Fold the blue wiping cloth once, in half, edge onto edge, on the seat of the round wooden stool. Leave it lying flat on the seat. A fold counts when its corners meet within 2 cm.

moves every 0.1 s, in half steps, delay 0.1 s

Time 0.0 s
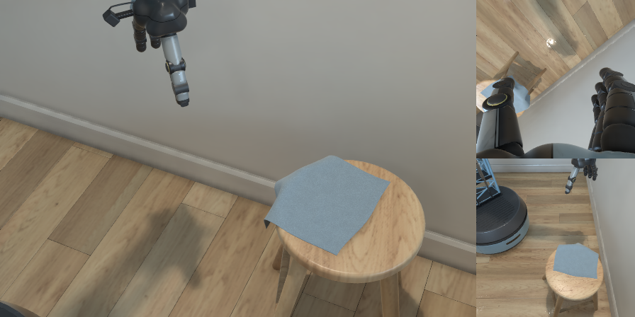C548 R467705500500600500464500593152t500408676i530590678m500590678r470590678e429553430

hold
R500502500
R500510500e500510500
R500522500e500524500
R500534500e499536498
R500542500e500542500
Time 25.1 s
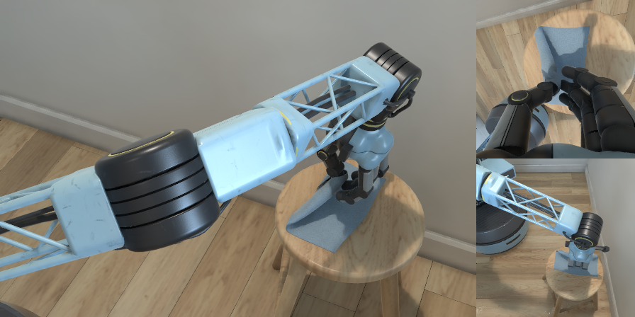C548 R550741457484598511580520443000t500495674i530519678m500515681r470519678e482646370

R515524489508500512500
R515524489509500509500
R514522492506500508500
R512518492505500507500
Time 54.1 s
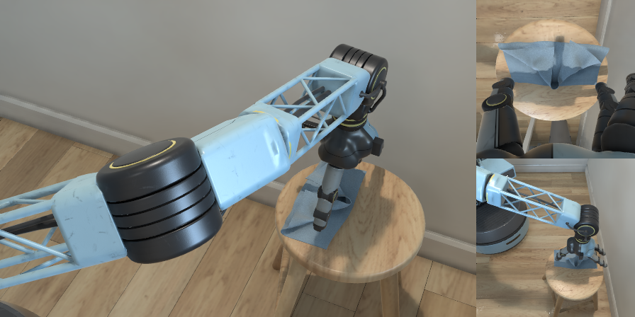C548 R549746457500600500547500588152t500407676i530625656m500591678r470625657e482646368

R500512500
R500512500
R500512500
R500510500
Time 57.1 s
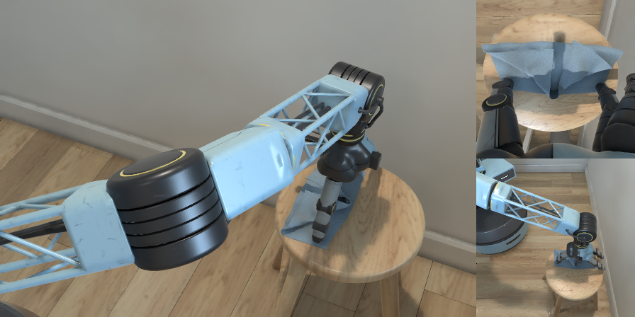C548 R549755457500600500547500588152t500407676i530625656m500590678r470625657e484650368

R503504497
R507504495
R508502492
R509502491t500502500
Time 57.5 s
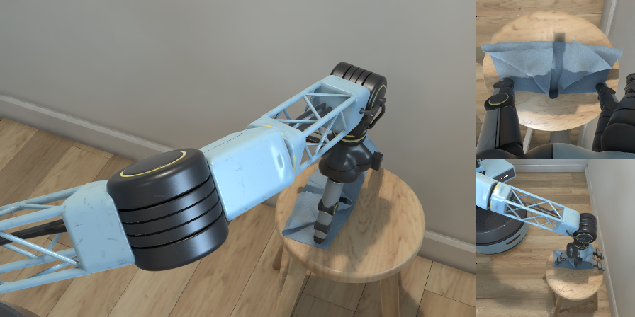C548 R550755456500600500547500588152t500407676i530625656m500591678r470625657e484650368

R511504491
R512504492
R511502491
R511502491
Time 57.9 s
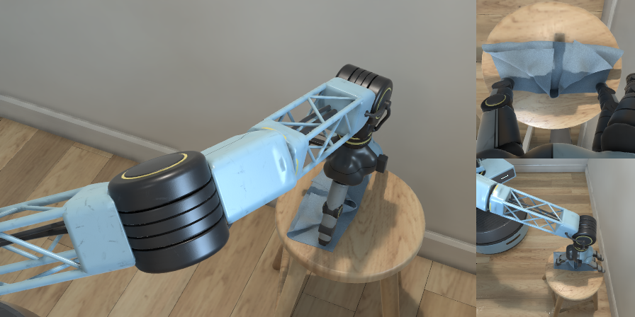C548 R552755455500600500547500588152t500408676i530625656m500591678r470625657e484651368

R511502491
R511504491
R511502491
R511502491m500498501
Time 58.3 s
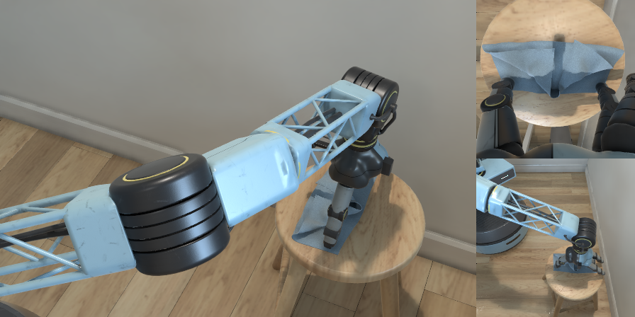C548 R554755453500600500547500588152t500408676i530625656m500591678r470625657e484652368

R511504491
R511502491t500500501
R511502491
R511504491
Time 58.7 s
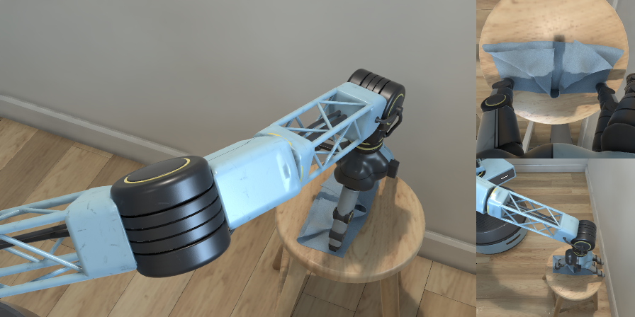C548 R557755452500600500547500588152t500407676i530625656m500591678r470625657e484652368

R512504492
R510504493t500501500
R508504494
R506504493
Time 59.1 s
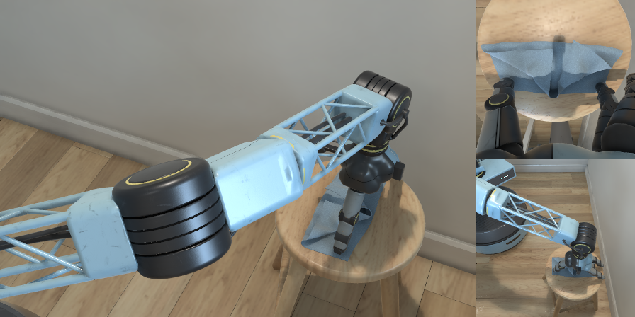C548 R559755450500600500547500588152t500407676i530625656m500590678r470625657e485653368

Rt500501500
hold
hold
R502494499
R500482500
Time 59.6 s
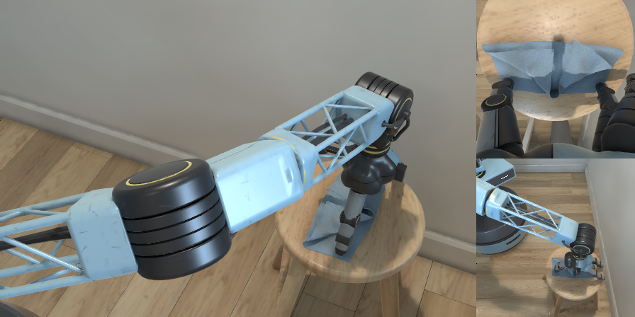C548 R559755450500600500547500588152t500407676i530625656m500591678r470625657e485653367

R498472501
R496468502m500501500
R495468502t500499500
R493472503
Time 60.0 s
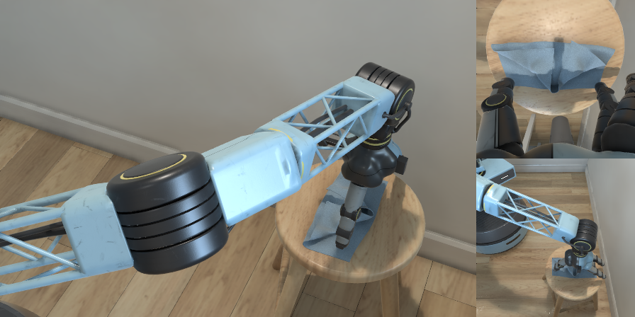C548 R559749450500600500547500588152t500408676i530625656m500590679r470625657e484650367

R495484502
hold
Rt500501500
hold
Rt500502500m500498499
R497496503t500505500m500495500
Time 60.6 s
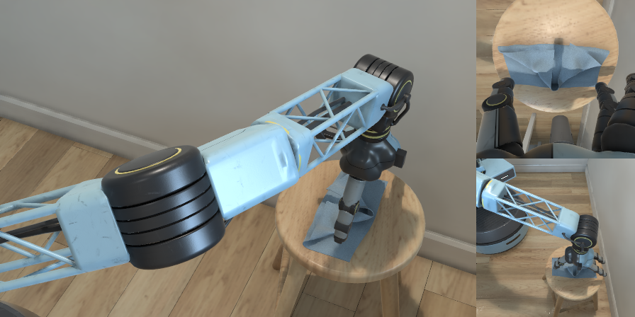C548 R558746450500600500547500588152t500408676i530625656m500591679r470625657e483648367

R493494505t500508500m500492500
R490494507t500510500m500490500
R490496507t500511500m500489500
R490496507t500509499m500490499e499500498
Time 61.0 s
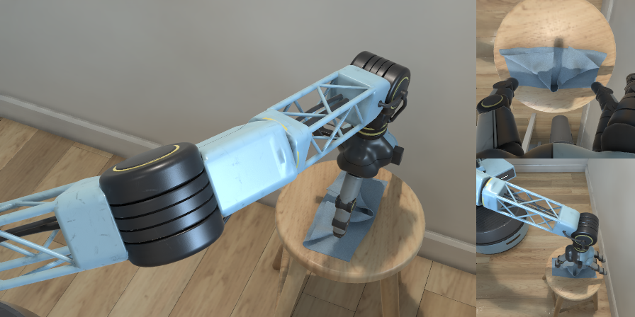C548 R557745451500600500547500588140t500417676i530625656m500580679r470625657e482647368

R492496506t500508499m500490499e501500497
R492498506t500506500m500490500e499498498
R492496506t500506500m500490500
R492500506t500507500m500489500
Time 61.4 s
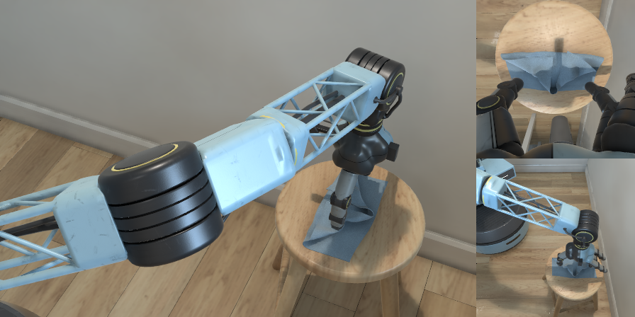C548 R555745453500600500547500588118t500426676i530625656m500567678r470625657e482646367

R493498505t500508500m500489500
R492500506t500508500m500488500
R492500506t500508500m500488500
R490502507t500509500m500488500
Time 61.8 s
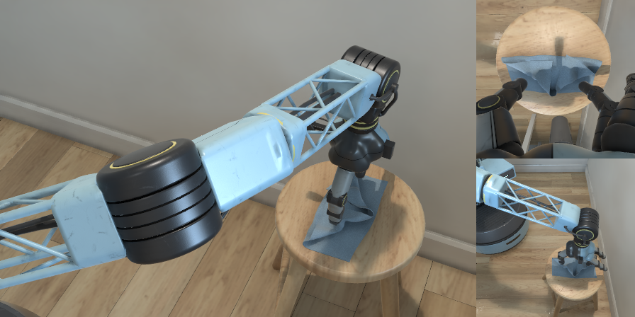C548 R553744454500600500547500588097t500434676i530625656m500554678r470625657e482646368

R490502507t500509500m500488500
R492500506t500509500m500488500
R492500506t500509500m500488500
R492500506t500509500m500489500
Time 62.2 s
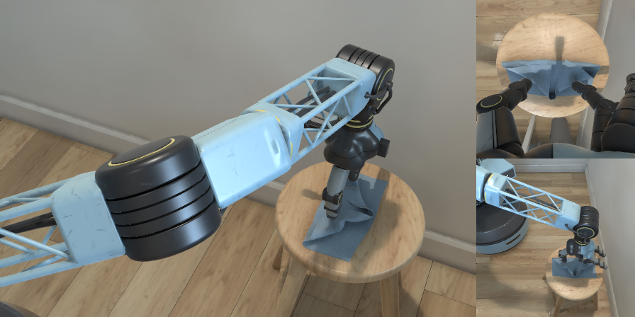C548 R551745455500600500547500588074t500443676i530625656m500540678r470625657e482645368

R492500506t500510500m500495500
R492502506t500511500m500495500
R493502505t500512500
R495502504t500512500m500498500
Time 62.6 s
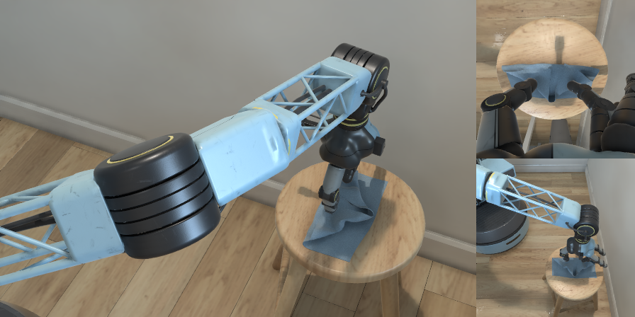C548 R549745456500600500547500588055t500454676i530625656m500532678r470625657e481644368

R495502504t500508500
R495506504t500506498i500498502m500490497r500498502
R497508503t500502500i500500501m500499500r500499500
R498510501t500504500m500501500
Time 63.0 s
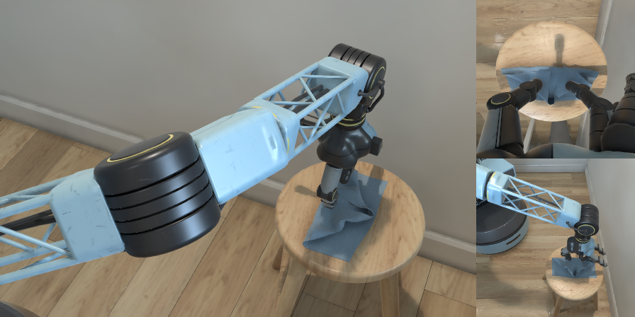C548 R549746457500600500547500588040t500464676i530624657m500527677r470625657e481644369

R498512501t500506499i500499501m500495499r500499501
R499514503t500503500i500500499m500503501r500503497
R497516503i500500499r500503497e504512498
R498514501i500501499m500505501r500504496e505512498
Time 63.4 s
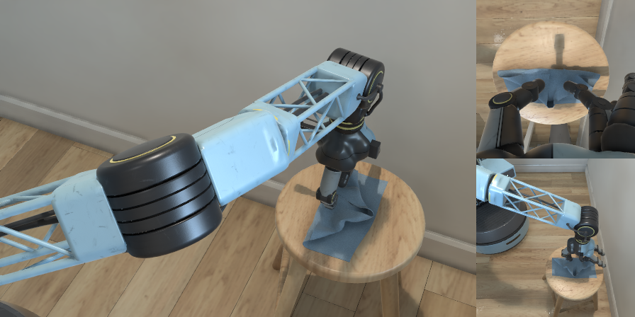C548 R548749458500600500547500588036t500468675i530623658m500526677r470621660e482645369

R499512498r500505496
R500508500r500505496
R500506500r500504496
Rr500501499
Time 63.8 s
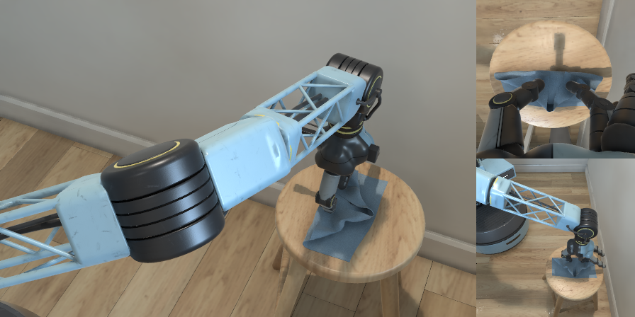C548 R548751458500600500547500588040t500467676i530624657m500530678r470624657e483647369

R500500500r500501499
Rr500503497
Rr500503497
R500500500
R500504500
R500508500
R500508500
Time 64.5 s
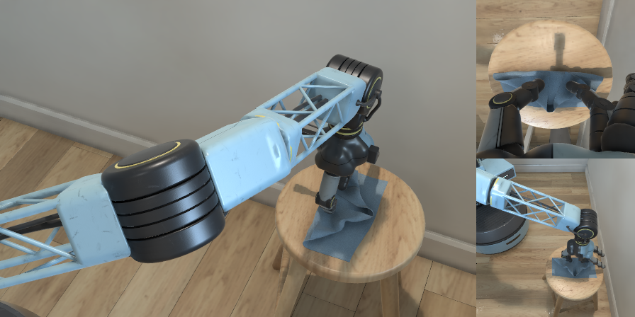C548 R548752458500600500547500588040t500467676i530624657m500530678r470622659e483647369

hold
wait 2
Rt500496500m500504500
R501500497t500493500m500508500
R503500497t500490500m500511500
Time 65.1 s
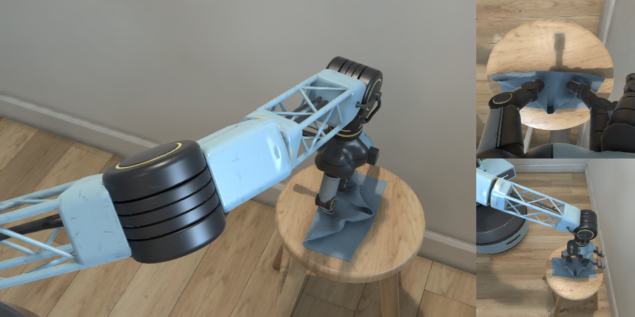C548 R548753458500600500547500588043t500466676i530624657m500532678r470622659e483648369

Rt500488500m500512500
R504500498t500488500m500512500
R504500498t500487500m500512500
R504500498t500487500m500512500
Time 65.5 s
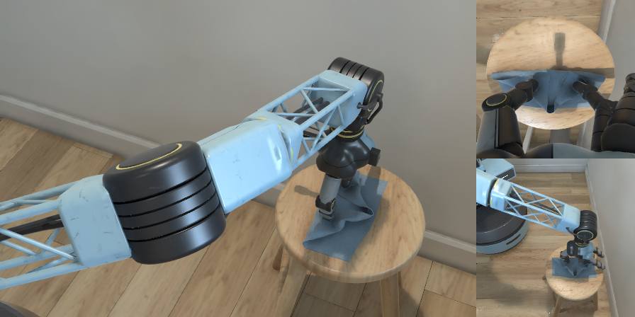C548 R549753457500600500547500588068t500454676i530624657m500545678r470622659e483648369

R503498497
R505500496
R505500498
R505500498
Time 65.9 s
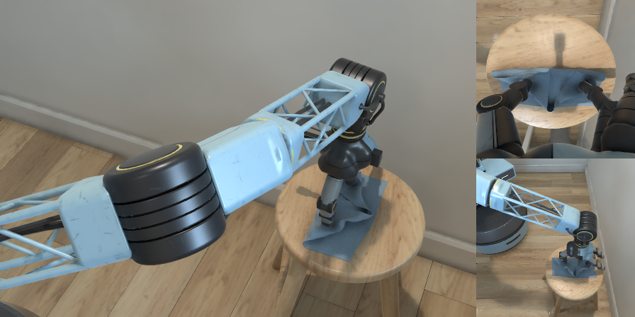C548 R550753457500600500547500588088t500443676i530624657m500555678r470622659e483648369

hold
R501500497
hold
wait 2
R500502500501498497500
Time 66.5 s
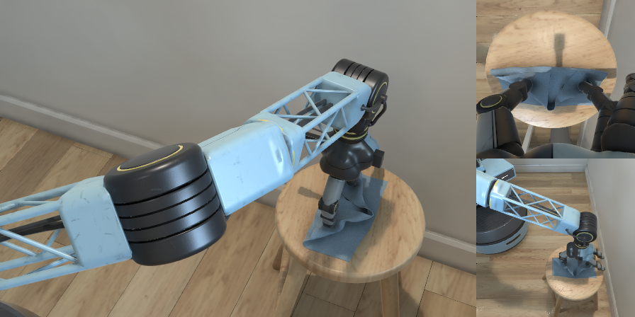C548 R550753456500600500547500588089t500443676i530624657m500555678r470622659e483649369

R502502499503498497500
R501502497
hold
hold
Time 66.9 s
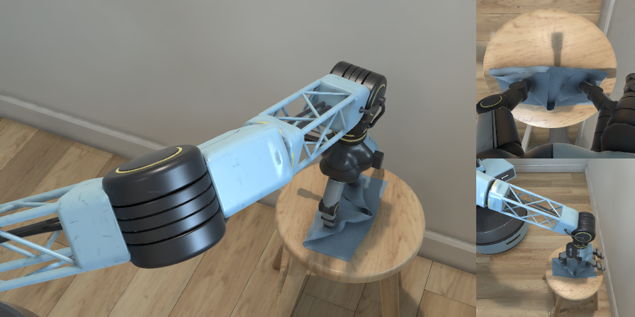C548 R550753456501600501546498589089t500443676i530624657m500555678r470622659e483648368

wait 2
R502500499t500497500m500503500
R505500498t500493500m500507500
R507500495t500490500m500510500
R508500494t500488500m500511500
R508500494t500488500m500512500
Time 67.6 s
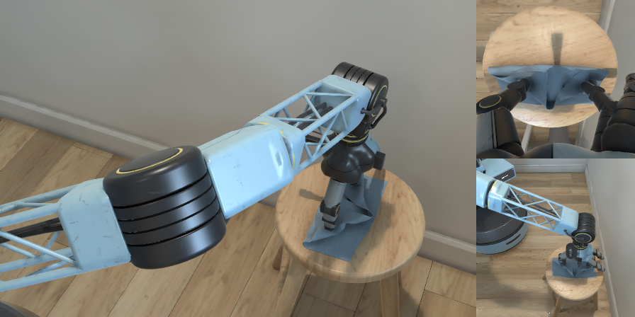C548 R551753455501600501546498589100t500438676i530624657m500561678r470622659e483648368

R508500494t500487500m500512500
R508498494t500488500m500512500
R510498493t500489500m500511500
R510500493t500490500m500511499
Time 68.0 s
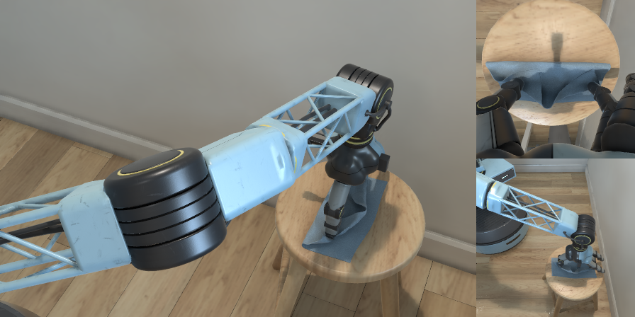C548 R553753454501600501546498589124t500426676i530624657m500573678r470622659e483649367

R510502493t500489501m500511500
R510500493t500489500m500508500
R512500492
R512500492t500495499m500501500e505512496
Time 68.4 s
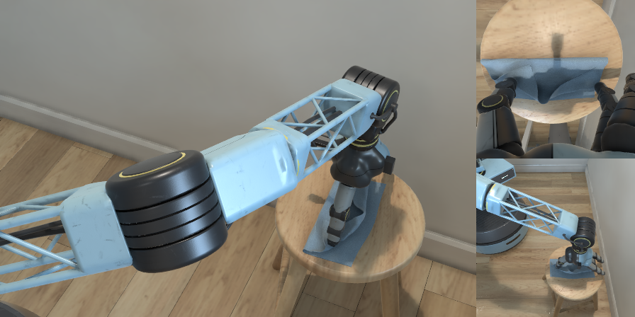C548 R555753453501600501546498589152t500411677i530624657m500590678r470622659e483650367

R513500494t500499499
R514500492
R512498492500500500500
R508500494
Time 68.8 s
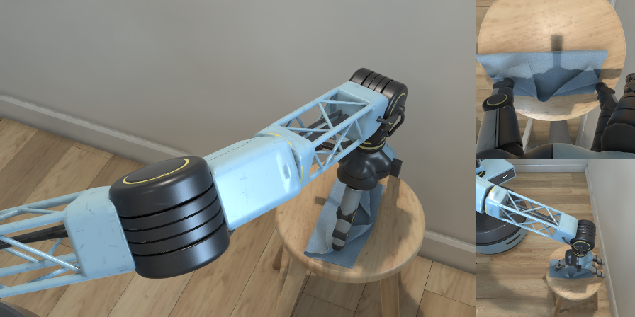C548 R558753451501600501546498589152t500408676i530624657m500590678r470622659e484652367

hold
hold
hold
hold
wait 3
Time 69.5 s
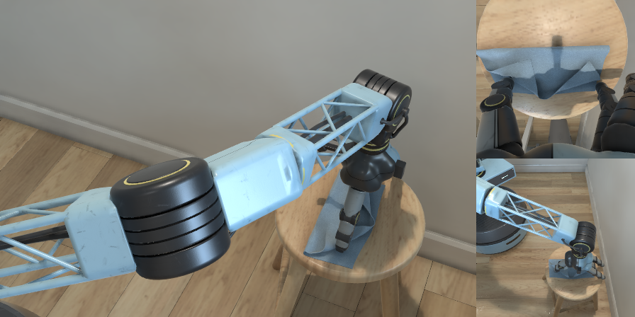C548 R559753451501600501546498589152t500407675i530624657m500590678r470622659e484652367

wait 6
R500488500
R500474500
R500466500498500501500
R500470500
R501482502498500501500
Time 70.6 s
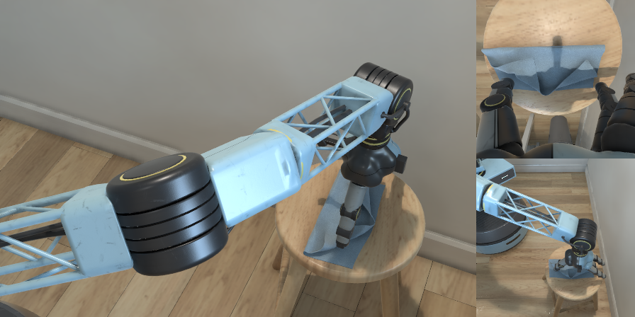C548 R559749450501600501546499589152t500407675i530624657m500590678r470622659e484650367

R500492500
hold
hold
R497496493500512500500t500503501m500498500r500502498
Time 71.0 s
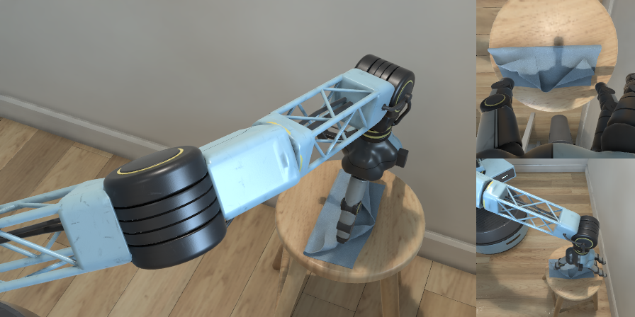C548 R559747451501600500546500589152t500407675i530624657m500590678r470622659e483649368

R493492484500522500500t500506500m500495500
R491490480500528500500t500509500m500492500
R490492483500528500500t500511500m500490500r500503497e485466500
R491492484500528500500t500511500m500490500e485464505
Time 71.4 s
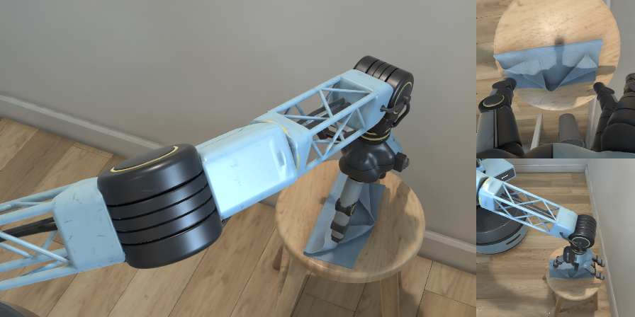C548 R558745448501600500558500582149t500413676i530624657m500585678r470621660e482646366

R490490483500528500500t500509500m500489500e484462507
R491494480501528502500t500507500m500489500e484462507
R491494484501528502500t500506500m500489500
R491496484500530500500t500506500m500489500
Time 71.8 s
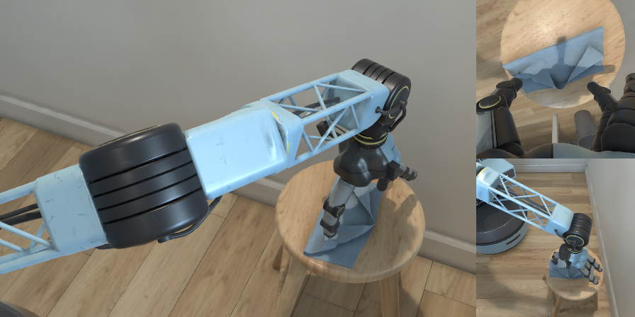C548 R556744445501600500572500570127t500423676i530624657m500574678r470621660e478637367

R488500483500532500500t500507500m500489500
R490500483500532500500t500507500m500489500
R488500483500534500500t500508500m500489500
R487502486500536500500t500508500m500489500
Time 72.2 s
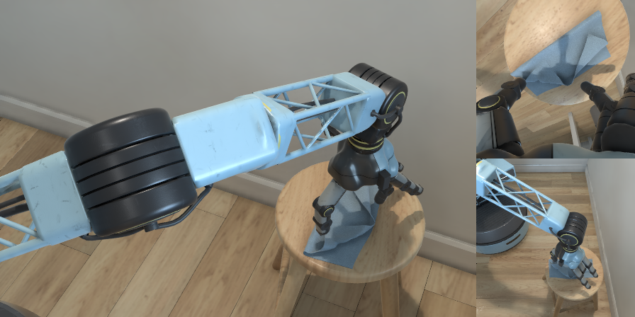C548 R554744441501600500586500551107t500430676i530624657m500560678r470621660e476632367

R487500486500536500500t500509500m500489500
R486502484501536502500t500509500m500488500e491484495
R486502484500538500500t500509500m500488500e490484493
R486502484500538500500t500509500m500488500
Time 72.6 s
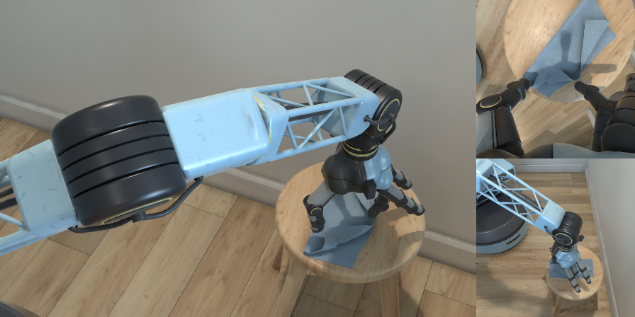C548 R551744438500600500597500524083t500440677i530624657m500546678r470621660e473628366

R487502486500536500500t500509499m500488499
R487504486500534500500t500509499m500494499
R489502490500532500500t500510500m500495500
R488504488501530502500t500511500
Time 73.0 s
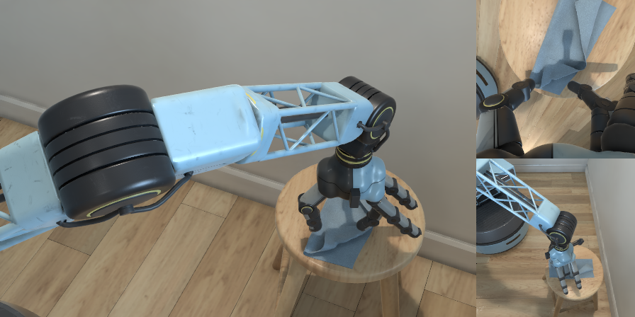C548 R548745435501600500600499496060t500450676i530624657m500533678r470621660e471624366

R490504487500528500500t500512500
R492504488500524500500t500512500
R491504491500520500500t500505499i500498502m500491498r500503498e497496497
R493508490498518501500t500501500i500501500m500500499r500504497
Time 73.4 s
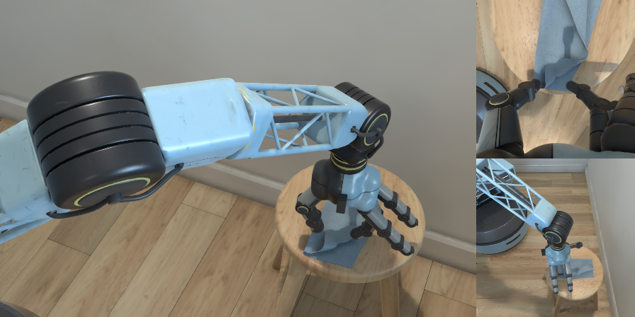C548 R546746432500600500597500476045t500462676i530624657m500531678r470621660e469621367

R493510490500514500500t500502500m500501500
R495510493500512500500t500503500
R496514491500512500500
R496516495500510500500
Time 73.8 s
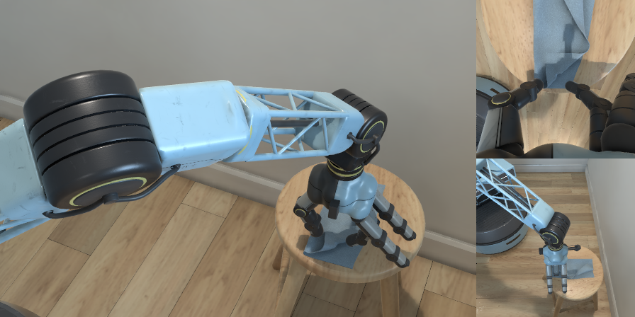C548 R545748430500600500594500465041t500465676i530624658m500529678r470624658e468620366

R495516493500506500500
hold
R499504498500502500500
hold
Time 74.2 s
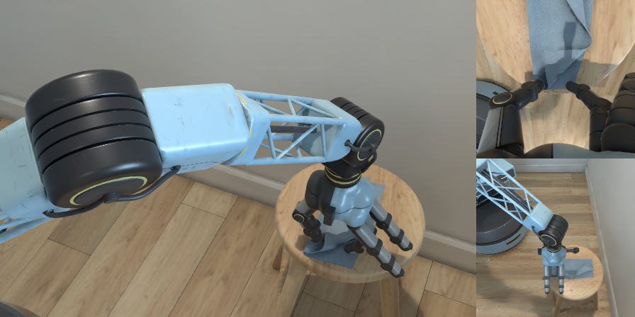C548 R544751429500600500592500460040t500466676i530623658m500530678r470623658e468621367

hold
R500504500
R498512501
R498514501
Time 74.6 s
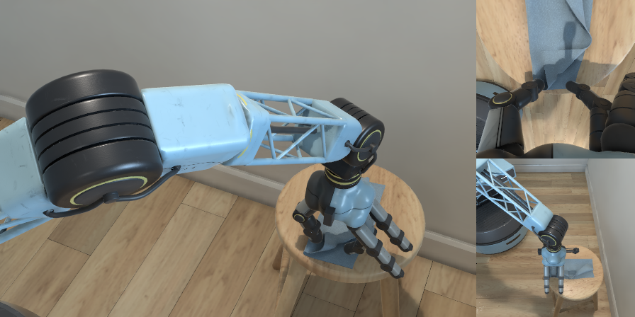C548 R544751429500600500591500459040t500466676i530623658m500530678r470623658e468621367

R500512500
R500508500
hold
hold
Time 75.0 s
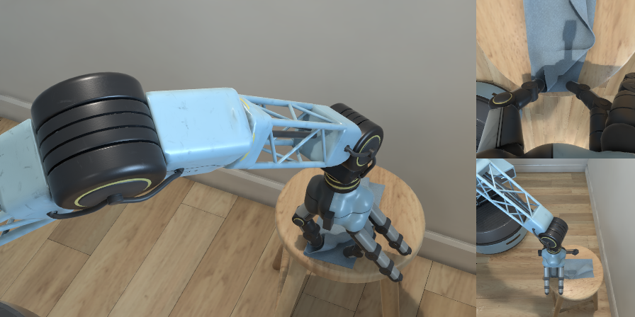C548 R544754429500600499591500459040t500467676i530623658m500530678r470623658e469622367

R500500500
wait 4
R500502500
hold
R500502500
R500504500
Rt500501500
R500502500
Rm500501500
hold
hold
Rt500478501
hold
